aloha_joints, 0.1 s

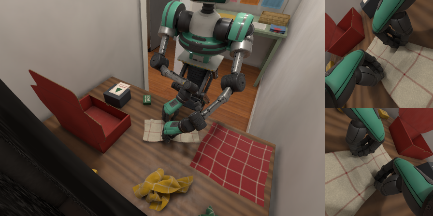R joints 49 -3 -63 76 -2 -101 89, 511 59 15, 2 -1 -100, 83 -55 2, 0, tips 16 42 123, 21 56 125, 4 57 125, -13 52 122, -28 54 109. L joints 58 15 -33 48 70 -80 -75, 601 112 15, 2 -1 -100, -8 100 -1, 0, tips 17 -43 123, 21 -57 124, 4 -53 126, -13 -52 122, -28 -54 109. Torso joints 260. Base. Camera 1049 300 694, -62 -34 -70, -51 86 4
[1.016, 0.255, -0.584, 0.846, 1.223, -1.400, -1.310, 0.00, 0.017, -0.043, 0.123, 0.021, -0.057, 0.124, 0.004, -0.053, 0.126, -0.013, -0.052, 0.122, -0.028, -0.054, 0.109, 0.859, -0.059, -1.101, 1.330, -0.036, -1.769, 1.561, 0.00, 0.016, 0.042, 0.123, 0.021, 0.056, 0.125, 0.004, 0.057, 0.125, -0.013, 0.052, 0.122, -0.028, 0.054, 0.109, 0.260, 0.000, 0.000, 0.000]

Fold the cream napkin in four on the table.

[1.019, 0.249, -0.586, 0.822, 1.222, -1.396, -1.321, 0.00, 0.017, -0.056, 0.118, 0.020, -0.053, 0.123, 0.005, -0.047, 0.123, -0.013, -0.051, 0.122, -0.028, -0.054, 0.109, 0.857, -0.061, -1.102, 1.322, -0.033, -1.765, 1.561, 0.01, 0.017, 0.052, 0.119, 0.020, 0.047, 0.122, 0.004, 0.051, 0.123, -0.013, 0.051, 0.122, -0.028, 0.053, 0.109, 0.260, 0.000, 0.000, 0.000]
